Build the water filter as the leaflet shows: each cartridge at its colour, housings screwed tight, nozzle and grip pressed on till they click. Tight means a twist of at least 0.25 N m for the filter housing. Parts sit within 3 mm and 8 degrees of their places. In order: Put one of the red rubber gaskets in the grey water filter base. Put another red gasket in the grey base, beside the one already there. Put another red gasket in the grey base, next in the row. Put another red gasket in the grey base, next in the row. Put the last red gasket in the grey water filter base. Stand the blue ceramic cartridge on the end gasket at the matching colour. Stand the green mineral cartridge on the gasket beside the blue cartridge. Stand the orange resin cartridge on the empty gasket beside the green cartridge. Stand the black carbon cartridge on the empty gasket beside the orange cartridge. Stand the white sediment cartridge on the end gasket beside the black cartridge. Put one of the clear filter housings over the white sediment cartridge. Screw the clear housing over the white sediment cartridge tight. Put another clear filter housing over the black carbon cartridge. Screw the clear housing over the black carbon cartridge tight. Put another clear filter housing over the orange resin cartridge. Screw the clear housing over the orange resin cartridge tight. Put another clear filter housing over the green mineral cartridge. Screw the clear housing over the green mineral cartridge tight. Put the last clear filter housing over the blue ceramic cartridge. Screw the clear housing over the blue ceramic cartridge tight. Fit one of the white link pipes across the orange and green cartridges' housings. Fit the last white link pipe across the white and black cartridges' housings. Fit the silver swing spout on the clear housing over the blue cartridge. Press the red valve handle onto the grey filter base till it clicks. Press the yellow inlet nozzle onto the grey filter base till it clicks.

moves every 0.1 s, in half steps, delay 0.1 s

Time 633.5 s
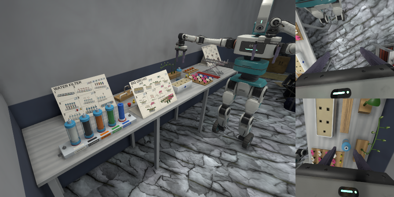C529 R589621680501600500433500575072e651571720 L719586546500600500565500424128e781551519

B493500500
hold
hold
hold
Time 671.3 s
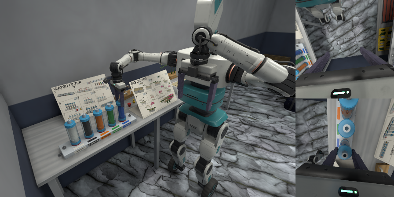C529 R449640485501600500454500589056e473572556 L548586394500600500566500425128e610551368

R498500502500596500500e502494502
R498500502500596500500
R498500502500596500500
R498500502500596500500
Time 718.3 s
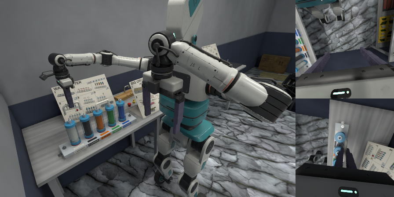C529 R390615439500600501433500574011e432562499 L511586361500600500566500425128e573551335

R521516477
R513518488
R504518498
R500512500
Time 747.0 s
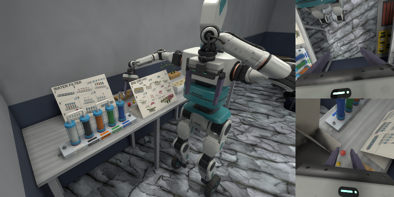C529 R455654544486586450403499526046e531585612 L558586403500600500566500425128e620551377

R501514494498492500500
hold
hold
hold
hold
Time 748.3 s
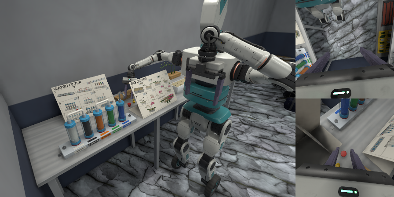C529 R456662543488585449403499522046e529586611 L558586403500600500566500425128e620551377

R500554500e485508494
R500548500
R500538500
R498526502
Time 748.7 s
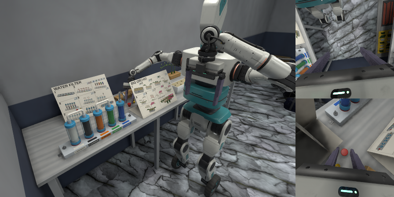C529 R456673543488585449403499522046e525587610 L558586403500600500566500425128e620551377

R498514502
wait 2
R500500500500500500460
R500500500500500500460
R500500500500500500460
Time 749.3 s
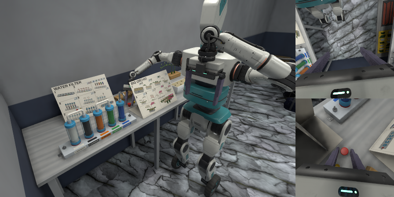C529 R455676543488585449403499522046e525587609 L558586403500600500566500425128e620551377

hold
R500500500500500500464
hold
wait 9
R502484500
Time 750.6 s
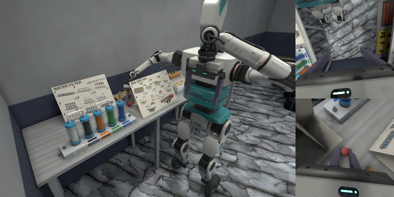C529 R455676543488585449403499522030e525587609 L558586403500600500566500425128e620551377

R502466500
R502452500
R498442498
R492430497500504500500
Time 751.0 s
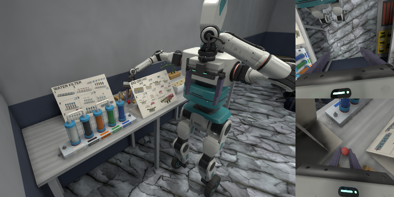C529 R455666543487585449403499523030e528585611 L558586403500600500566500425128e620551377

R484420498500510500500
R473414495500516498500e502494502
R467412492500520498500e492496497
R464412488500522500500e487494496
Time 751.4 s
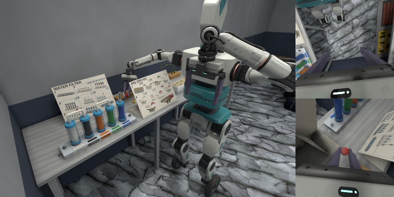C529 R450647542482585451406500534030e528584611 L558586403500600500566500425128e620551377

R466414486500524500500e487492496
R471418479500530500500e483492494
R478422472500534500500
R486432466500536500500
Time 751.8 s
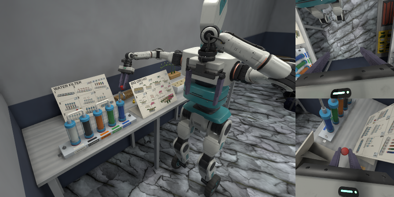C529 R444628538471585456416499554030e525582610 L558586403500600500566500425128e620551377

R489438463498536500500
R493448463498536500500
R497454462500536500500
R501458462500538500500
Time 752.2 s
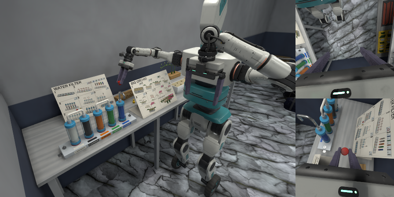C529 R442616530460585466434499575030e518579607 L558586403500600500566500425128e620551377

R505462461498538500500
R507468461500536500500
R511472458500536500500
R515476458500536500500
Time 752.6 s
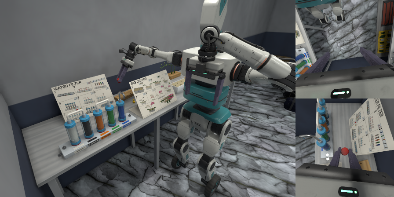C529 R444608521452585478458499591030e508576600 L558586403500600500566500425128e620551377

R519482457500536500500
R523488457500538500500
R527494456500538500500e446476438
R533504456498536500500e451474433
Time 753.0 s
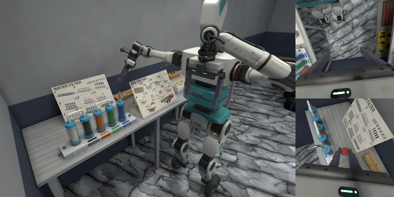C529 R449605511447585493485499599030e495571587 L558586403500600500566500425128e620551377

R539512455498536500500
R542518452500536498500
R546522450500538498500
R548526450500538498500e464474404
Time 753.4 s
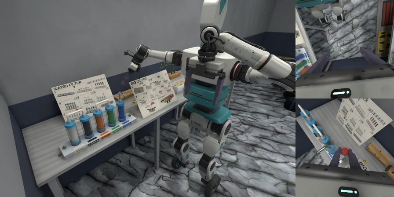C529 R458609501448585507513500599030e485568569 L558586403500600500566500425128e620551377

R548528450500536500500e474462404
R548534452500536500500e484462405
R547544456498536498500e493468408
R540560465498532498500e496474422
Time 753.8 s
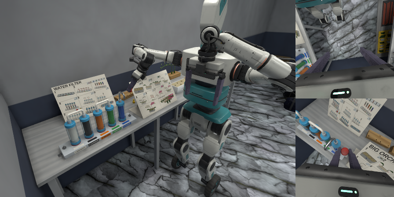C529 R469617490452585522540499591030e481560547 L558586403500600500566500425128e620551377

R531576474498526500500e502478433
R517584488498516500500e503486455
R502578498498508498500e499502478
R498566502498504498500
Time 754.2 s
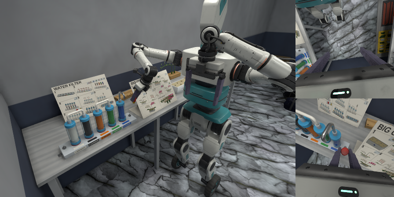C529 R472634487455585528553500585030e481557536 L558586403500600500566500425128e620551377

R498554502
R500530500500500500500
R500508500
hold
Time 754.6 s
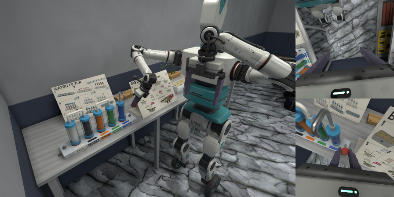C529 R472642487455585529554500584030e480561535 L558586403500600500566500425128e620551377

hold
hold
R498520502
R497540504
R495554507
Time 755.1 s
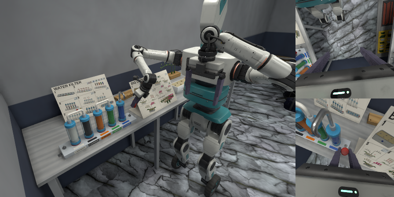C529 R472645488455585529554500584030e480563534 L558586403500600500566500425128e620551377

R493558509
R491554511
R489546511
R489536511e499512506
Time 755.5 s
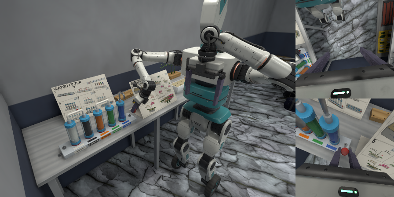C529 R470657490455585529554500584030e479569535 L558586403500600500566500425128e620551377

R493526509e500506502
R497512504
hold
R500500500
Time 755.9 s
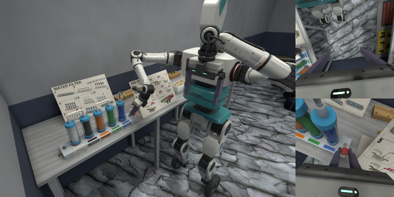C529 R469661491455585528554500584030e479570535 L558586403500600500566500425128e620551377

hold
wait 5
R489502507
R478502515
R472502520
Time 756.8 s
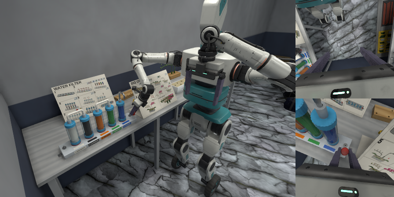C529 R467662492455585529554500584030e479570537 L558586403500600500566500425128e620551377

R470502522
R474504519
R481502512
R491502507
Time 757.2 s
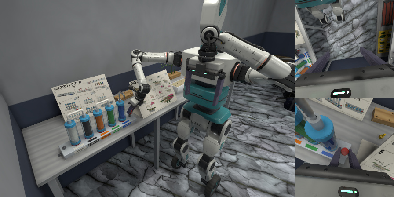C529 R461662497455585528554500584030e479570542 L558586403500600500566500425128e620551377

R498500502
hold
hold
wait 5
R500504500
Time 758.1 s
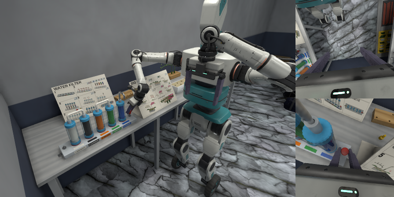C529 R461662497455585528554500584030e479570542 L558586403500600500566500425128e620551377

R500508500
R498510500e499516506
R498510500e499520506
R500510500
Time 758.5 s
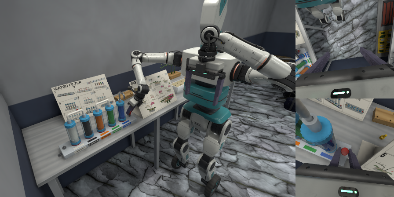C529 R461664497456585529554500584030e479573543 L558586403500600500566500425128e620551377

R500510500
R500510500
R500508500
R500508500
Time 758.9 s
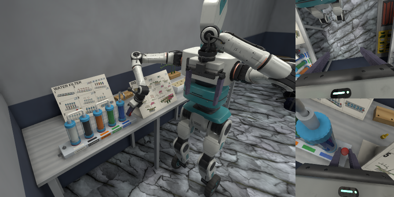C529 R461666497455585529554500584030e479574542 L558586403500600500566500425128e620551377

R500508500
hold
hold
hold
hold
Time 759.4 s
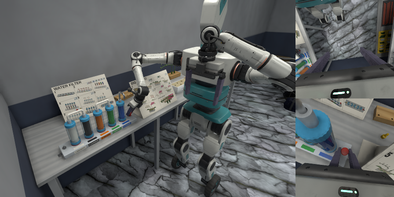C529 R461667497456585529554499584030e479574542 L558586403500600500566500425128e620551377

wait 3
R498508498
R498510498
R498512500
R496516500
R496518500
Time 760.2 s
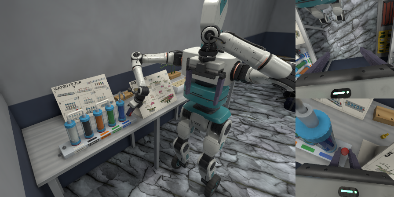C529 R461667497455585529554499584030e479575542 L558586403500600500566500425128e620551377

R496522500
hold
hold
hold
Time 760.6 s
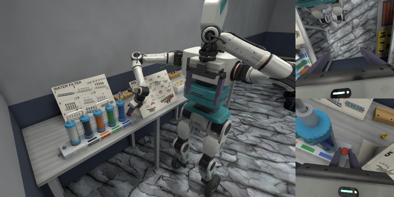C529 R461667497455584530554499584030e479575541 L559586403500600500566500425128e620551377

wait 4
R496518500
R498512500
R500508498
R500504498
R500500498
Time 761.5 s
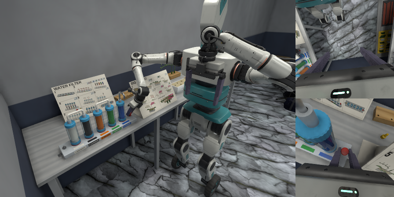C529 R461667497455584529554499584030e479575542 L558586403500600500566500425128e620551377

R502496498
hold
hold
hold
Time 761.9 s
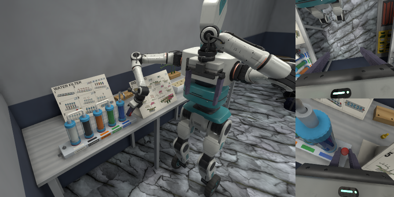C529 R461667497455585529554500584030e479575542 L558586403500600500566500425128e620551377

hold
hold
R502496498498500500500
hold
hold
R500500498498500500514
R500502498498500500509
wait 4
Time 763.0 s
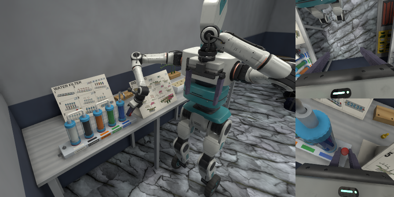C529 R461667497455585529554500584030e479575542 L558586403500600500566500425128e620551377

hold
hold
hold
hold
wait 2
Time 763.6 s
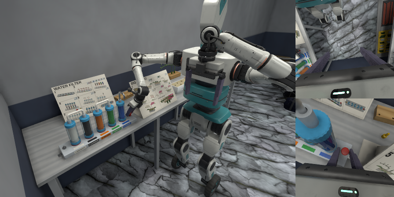C529 R461667497455585528554500584039e479575543 L558586403500600500566500425128e620551377

R500502502
hold
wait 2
R507488495
R515474490
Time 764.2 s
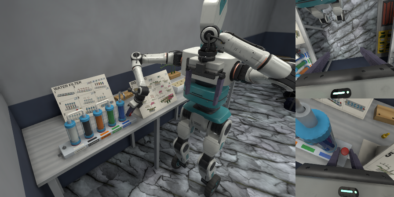C529 R461667497455585528554500584039e479575543 L558586403500600500566500425128e620551377

R520460485
R524452483
R528440478500500498500
R529428474500502496500e502462486
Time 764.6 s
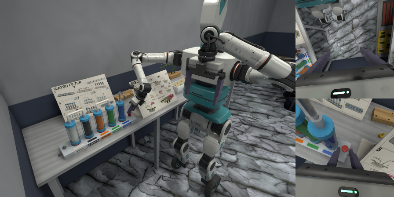C529 R466657494455585528554501584039e479570541 L558586403500600500566500425128e620551377

R527420474497500494500
R524416479497498494500
R517414488495498491500
R509414493492498487500
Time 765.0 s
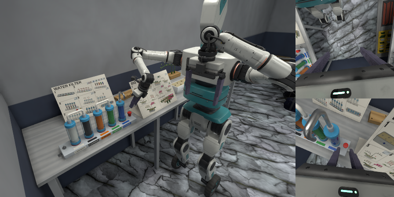C529 R471639489459588525553500585039e480562542 L558586403500600500566500425128e620551377

R504414501492496487500
R497416508492494487500
R484424520492492485500e515478559
R472432536492488483500
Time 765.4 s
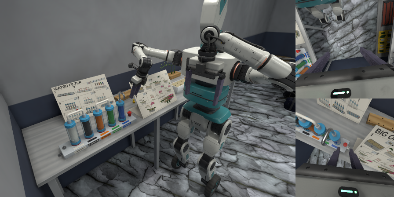C529 R471620490468593518549501587039e482556553 L558586403500600500566500425128e620551377

R462446549492486483500
R453462558494486485500
R449474563494484485500
R450478565494484485500
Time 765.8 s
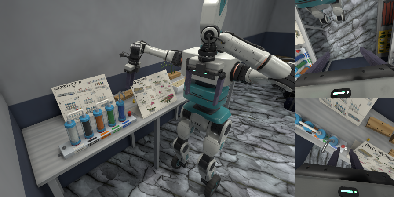C529 R462609501479597509540500592039e487559570 L558586403500600500566500425128e620551377

R452484568496484484500
R455494572496482486500
R463508575496482486500
R471520578496482484500
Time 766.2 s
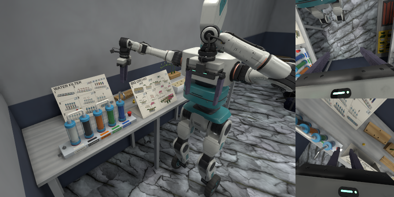C529 R452607516490599502527501596039e491565580 L558586403500600500566500425128e620551377

R484532579498482484500
R493542577498484486500
R499548575498484486500
R505552574501484488500
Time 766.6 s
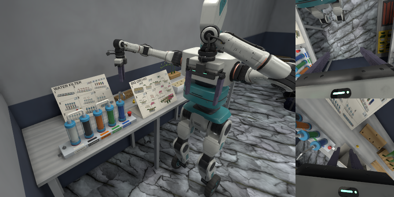C529 R449615534502600499515501599039e497571589 L558586403500600500566500425128e620551377

R513558569501486488500
R520560564501488488500
R527564557501488488500
R534568550501490488500
